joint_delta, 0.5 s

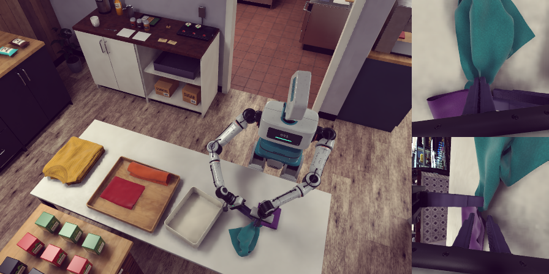R joints 53 35 -67 71 119 -54 12, 539 -41 29, 6 85 -53, -4 -53 -85, 29. L joints 77 -2 -86 42 83 -79 43, 578 -10 22, 0 -11 -99, 0 -99 11, 2. Torso joints 359. Base. Camera 1346 -31 1721, -59 -24 -77, -37 93 -1

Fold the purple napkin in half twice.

R488492513497510503486491 L500500500500500500500499 B500500500
